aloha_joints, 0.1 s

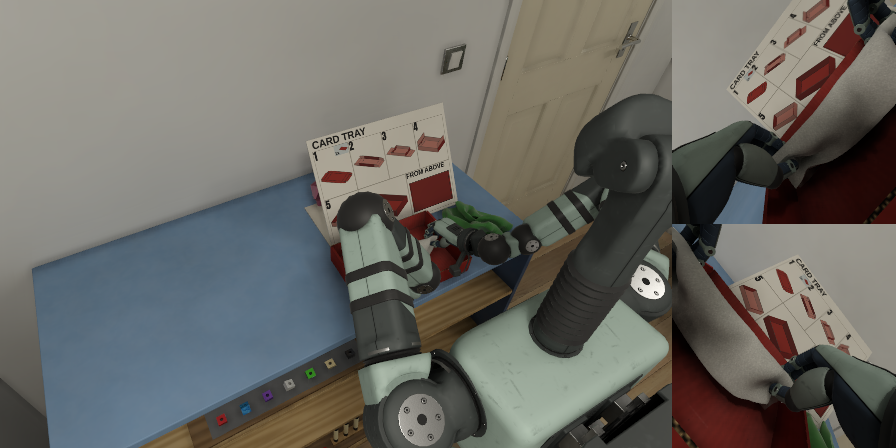R joints 104 54 34 130 -23 60 -84, 495 -193 52, 44 4 -90, 89 8 44, 2, tips 14 36 103, 18 51 106, 4 50 105, -11 44 102. L joints 114 -14 43 115 70 54 42, 496 4 53, 44 -5 -90, -89 10 -44, 2, tips 13 -36 102, 16 -51 105, 3 -50 104, -10 -47 103. Torso joints 764. Base. Camera -86 404 911, 62 -33 -71, -47 -88 0
[1.988, -0.238, 0.742, 2.015, 1.218, 0.936, 0.730, 0.03, 0.013, -0.036, 0.102, 0.016, -0.051, 0.105, 0.003, -0.050, 0.104, -0.010, -0.047, 0.103, 1.817, 0.949, 0.586, 2.275, -0.406, 1.056, -1.471, 0.03, 0.014, 0.036, 0.103, 0.018, 0.051, 0.106, 0.004, 0.050, 0.105, -0.011, 0.044, 0.102, 0.764, 0.000, 0.000, 0.000]

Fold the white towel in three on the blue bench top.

[1.974, -0.250, 0.745, 2.027, 1.244, 0.932, 0.761, 0.01, 0.015, -0.051, 0.095, 0.016, -0.039, 0.100, 0.004, -0.046, 0.103, -0.010, -0.047, 0.103, 1.809, 0.945, 0.582, 2.281, -0.390, 1.064, -1.460, 0.00, 0.015, 0.053, 0.095, 0.017, 0.037, 0.100, 0.004, 0.044, 0.102, -0.011, 0.044, 0.102, 0.764, 0.000, 0.000, 0.000]
